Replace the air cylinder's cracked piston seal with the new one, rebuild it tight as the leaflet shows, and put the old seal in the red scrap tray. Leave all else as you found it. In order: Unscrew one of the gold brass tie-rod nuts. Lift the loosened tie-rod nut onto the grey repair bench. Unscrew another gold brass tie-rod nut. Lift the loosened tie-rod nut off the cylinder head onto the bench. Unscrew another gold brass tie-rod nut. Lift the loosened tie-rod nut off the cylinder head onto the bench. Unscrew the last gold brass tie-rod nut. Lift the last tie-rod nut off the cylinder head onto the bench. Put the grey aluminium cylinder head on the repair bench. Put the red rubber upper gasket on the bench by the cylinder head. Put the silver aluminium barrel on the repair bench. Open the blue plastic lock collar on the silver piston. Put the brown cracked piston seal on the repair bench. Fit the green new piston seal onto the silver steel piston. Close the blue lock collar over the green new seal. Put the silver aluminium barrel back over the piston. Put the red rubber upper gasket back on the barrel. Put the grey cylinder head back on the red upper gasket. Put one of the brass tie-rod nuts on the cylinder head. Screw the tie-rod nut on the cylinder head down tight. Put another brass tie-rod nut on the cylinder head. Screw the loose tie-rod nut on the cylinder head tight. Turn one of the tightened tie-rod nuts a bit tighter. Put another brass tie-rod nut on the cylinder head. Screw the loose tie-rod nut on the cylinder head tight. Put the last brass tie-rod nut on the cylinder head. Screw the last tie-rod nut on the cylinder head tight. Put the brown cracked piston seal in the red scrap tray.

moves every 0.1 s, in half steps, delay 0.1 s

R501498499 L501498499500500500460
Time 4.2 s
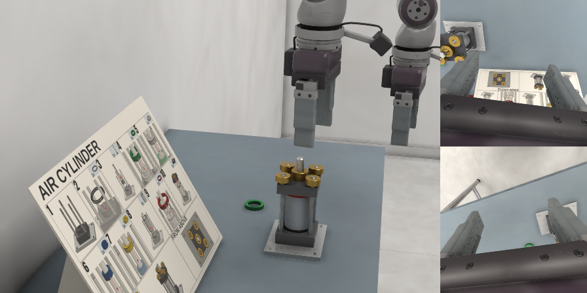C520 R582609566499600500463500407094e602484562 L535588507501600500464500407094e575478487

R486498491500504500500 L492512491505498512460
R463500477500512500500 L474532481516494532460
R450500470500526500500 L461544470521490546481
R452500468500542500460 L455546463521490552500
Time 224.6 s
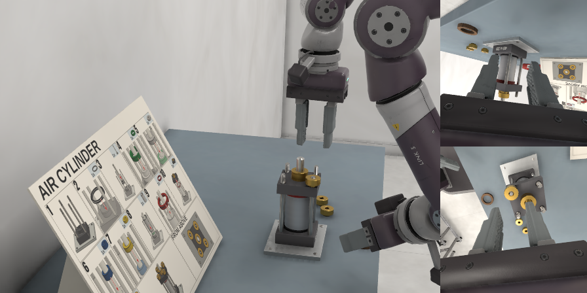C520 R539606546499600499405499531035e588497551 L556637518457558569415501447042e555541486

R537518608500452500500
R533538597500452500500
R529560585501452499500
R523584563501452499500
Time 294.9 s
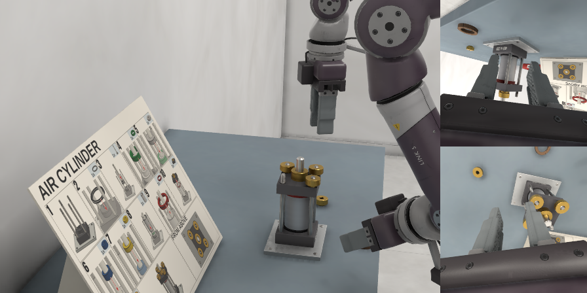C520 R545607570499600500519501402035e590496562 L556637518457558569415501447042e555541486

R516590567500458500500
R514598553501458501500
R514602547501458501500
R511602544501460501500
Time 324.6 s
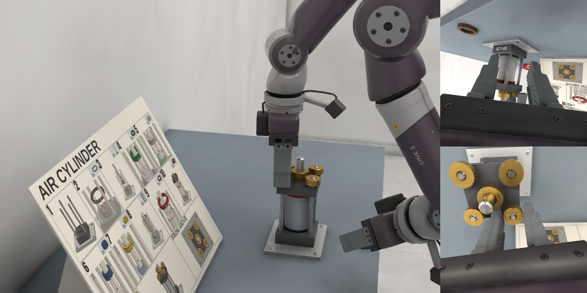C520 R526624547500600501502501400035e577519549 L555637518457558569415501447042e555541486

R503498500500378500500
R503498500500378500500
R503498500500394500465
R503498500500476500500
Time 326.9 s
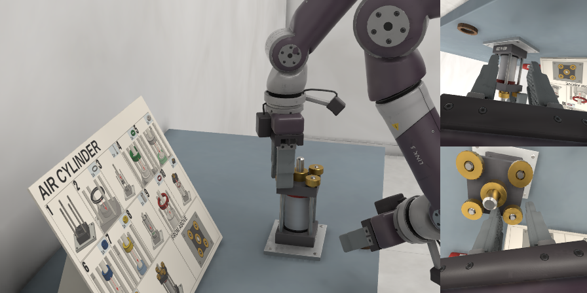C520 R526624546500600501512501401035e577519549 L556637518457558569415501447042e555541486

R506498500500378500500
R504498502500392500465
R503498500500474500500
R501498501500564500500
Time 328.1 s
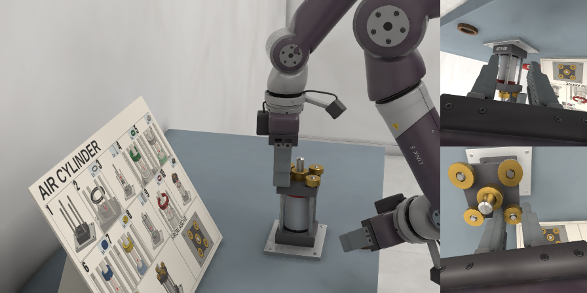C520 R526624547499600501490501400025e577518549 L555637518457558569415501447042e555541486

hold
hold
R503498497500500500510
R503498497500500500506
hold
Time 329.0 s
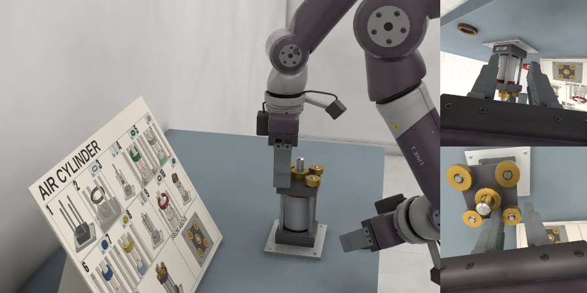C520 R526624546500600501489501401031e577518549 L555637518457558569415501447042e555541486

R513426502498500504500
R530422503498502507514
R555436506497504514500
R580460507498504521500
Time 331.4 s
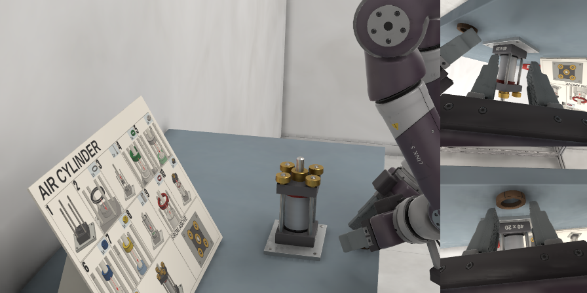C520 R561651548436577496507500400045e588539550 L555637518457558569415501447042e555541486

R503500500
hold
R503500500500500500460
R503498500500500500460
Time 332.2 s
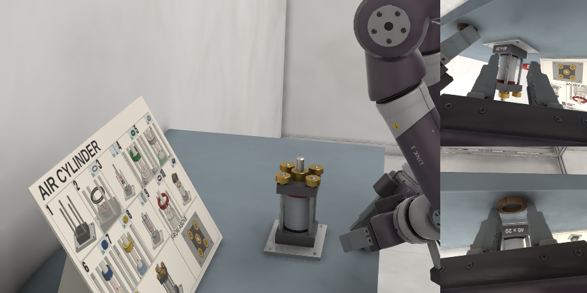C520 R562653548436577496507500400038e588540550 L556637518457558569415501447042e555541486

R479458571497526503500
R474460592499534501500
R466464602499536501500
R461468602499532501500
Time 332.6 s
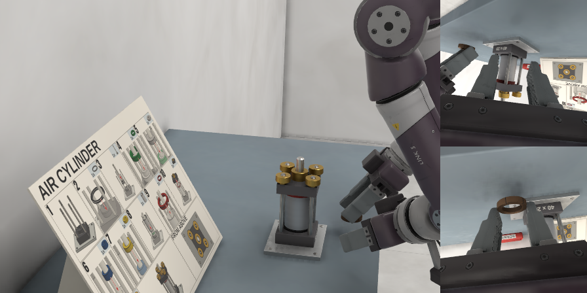C520 R558646561435576504491498400038e588533559 L555637518457558569415501447042e555541486

R450472599501526501500
R437478591503520500500
R425486581503514497500
R415496568503510497500
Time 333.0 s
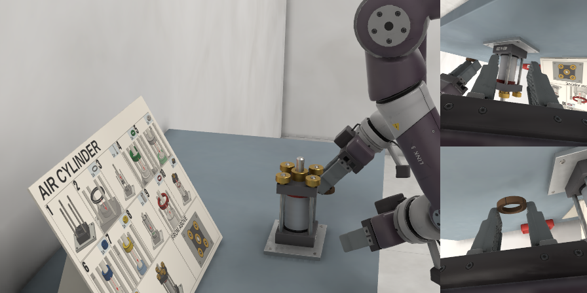C520 R546640584437576517471498404038e588528571 L556637518457558569415501447042e555541486

R412502555503506497500
R419506542
R439504529
R471502513
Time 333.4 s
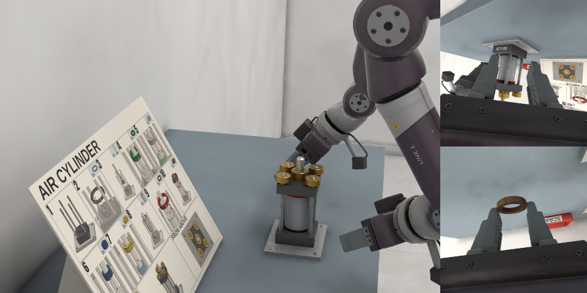C520 R528641596439577520468500405038e585530576 L555637518457558569415501447042e555541486

hold
hold
hold
hold
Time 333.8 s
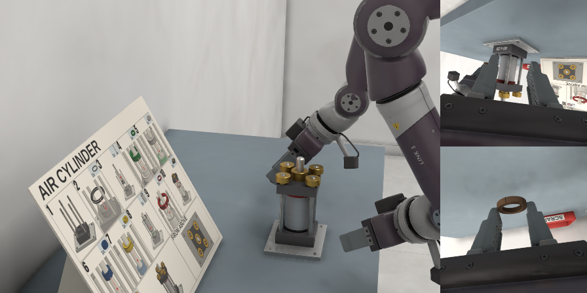C520 R527641596439577520468500405038e584532577 L556637518457558569415501447042e555541486

hold
R499498499
hold
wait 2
B503499502
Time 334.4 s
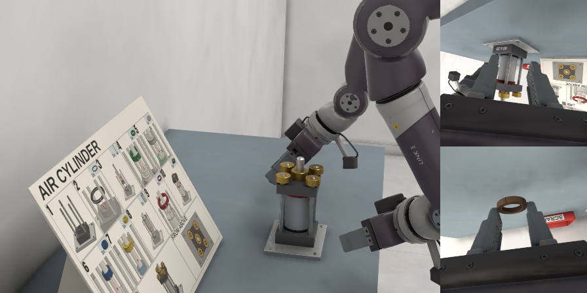C520 R526641596439577520468500405038e584532577 L556637518457558569415501447042e555541486

B514497509
B528495518
R494504503501500499500 B540493526
B549491531
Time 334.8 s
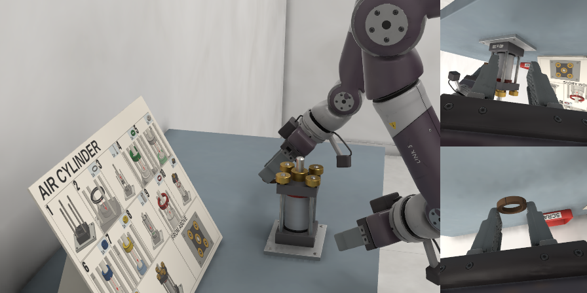C520 R520640596438576519470500404038e577532578 L552637518455558568417500444042e551541487

B553490533
B552490532
B544492528
B532494521
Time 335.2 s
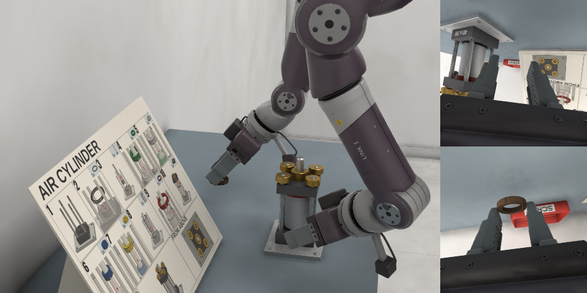C520 R496642596438577514478501402038e553532582 L533638521450559564422501438042e535541489

B518497512
hold
hold
hold
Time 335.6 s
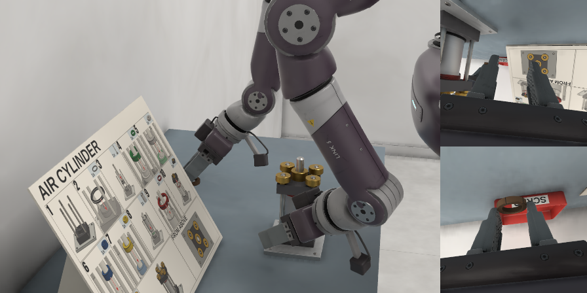C520 R481642594437577511483501401038e542532583 L523637521447558561425501434042e528541489

R499500501
hold
hold
hold
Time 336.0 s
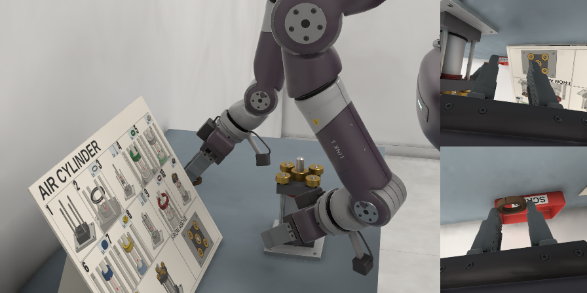C520 R482642594437577511483501401038e542532583 L523637521447558561425501434042e528541489

hold
R479480498500498503500
R452464495
R429460495499498501500
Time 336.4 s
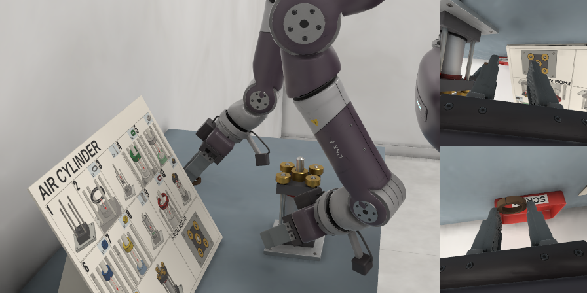C520 R480640593436576511484501401038e542532583 L523637521447558561425501434042e528541489

R424470494
R419488496497498500500
R417506495
R429522497500496500500
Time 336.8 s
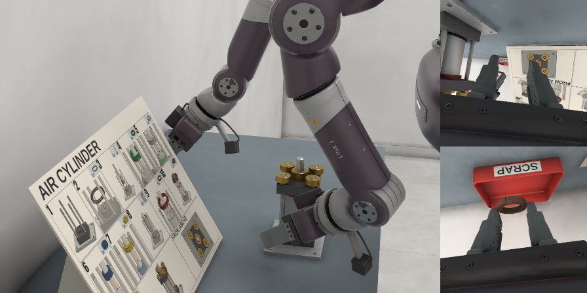C520 R464635593436576509485499401038e539532582 L523637521447558561425501434042e528541489

R449528498
R473518498501498501500
R493506498
hold
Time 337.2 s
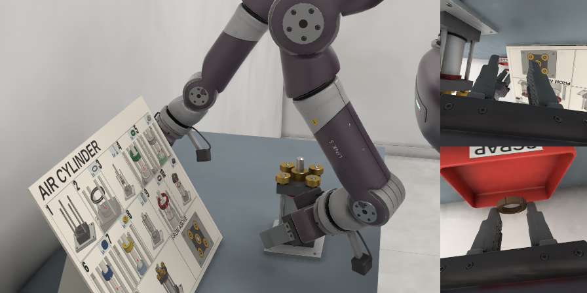C520 R453640592436577508487500401038e536543581 L523637521447558561425501434042e528541489

hold
hold
hold
R494524500500498497500
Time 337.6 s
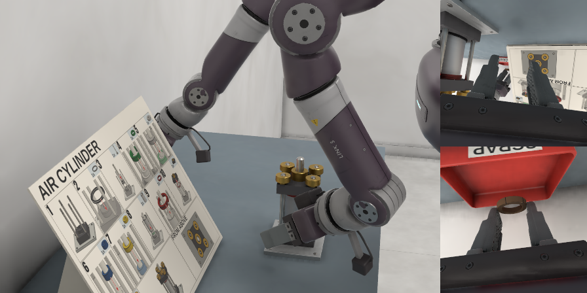C520 R453640592436576508487500401038e536544581 L523637521447558561425501434042e528541489

R490546501
R493550501
R497538500
R500526500
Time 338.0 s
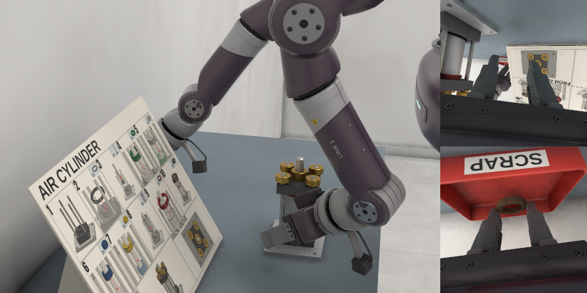C520 R451647592437577508488500401038e535552581 L523637521447558561425501434042e528541489

R503516500
R503506500
hold
hold
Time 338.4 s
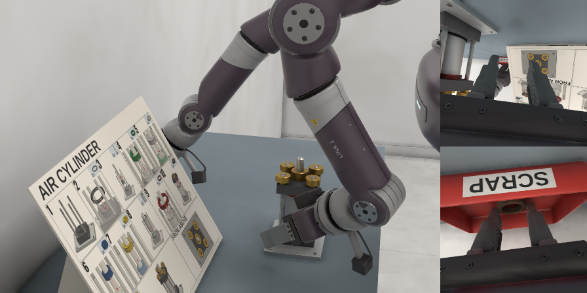C520 R451651593437577508488500401038e536557581 L523637521447558561425501434042e528541489

R504500499500500500510
R504500499500500500509
hold
hold
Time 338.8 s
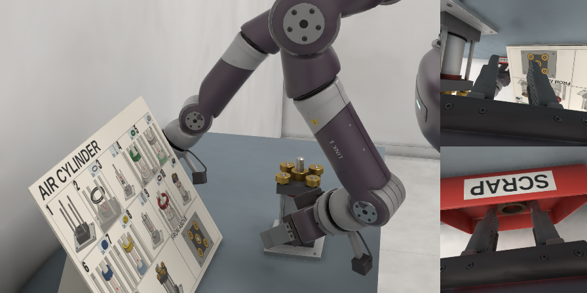C520 R451652593437577508488500401047e536557581 L523637521447558561425501434042e528541489

R501486499
R500462500
R511442498
R537436496
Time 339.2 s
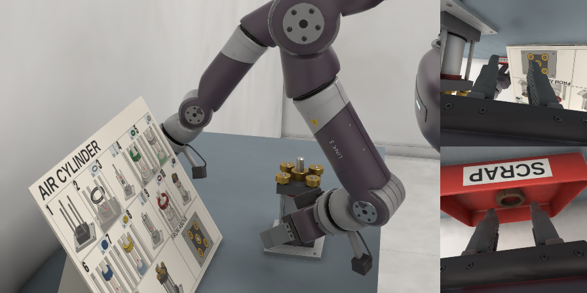C520 R451649593437577508488500401047e535554581 L523637521447558561425501434042e528541489

R561436492
R578436490499502499500
R584440490
R577448492
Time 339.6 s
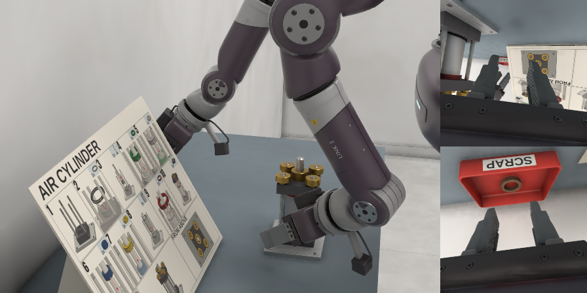C520 R464634591436577508487500401047e538534581 L523637521447558561425501434042e528541489

R558462495501498499500
R528482498
hold
hold
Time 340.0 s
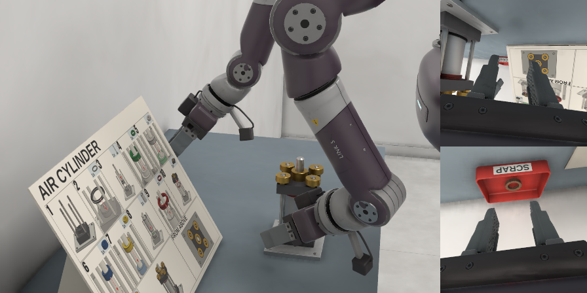C520 R473628590437577508488500401047e543522581 L523637521447558561425501434042e528541489

hold
hold
hold
hold
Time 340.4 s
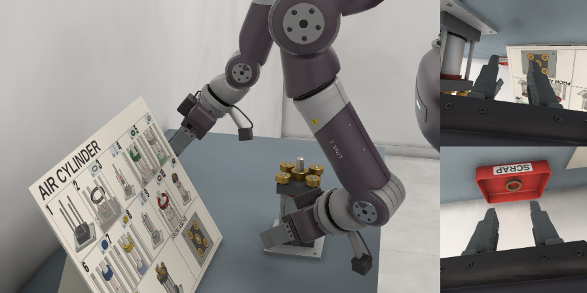C520 R473628590437577508488500401047e542522581 L523637521447558561425501434042e528541489

hold
hold
hold
hold
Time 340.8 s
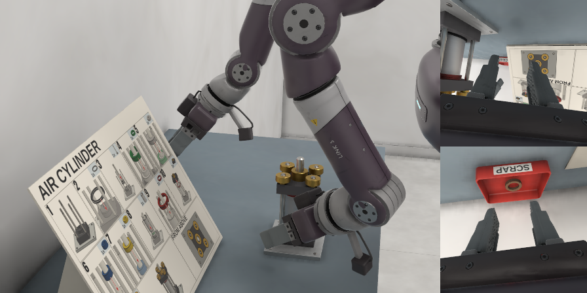C520 R473628590437577508488500401047e542522581 L523637521447558561425501434042e528541489

hold
hold
hold
hold
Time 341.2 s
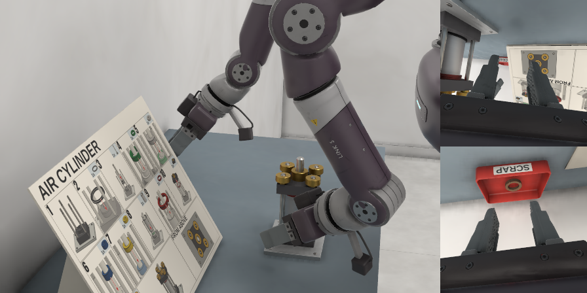C520 R473628590437577508488500401047e542522581 L523637521447558561425501434042e528541489

done
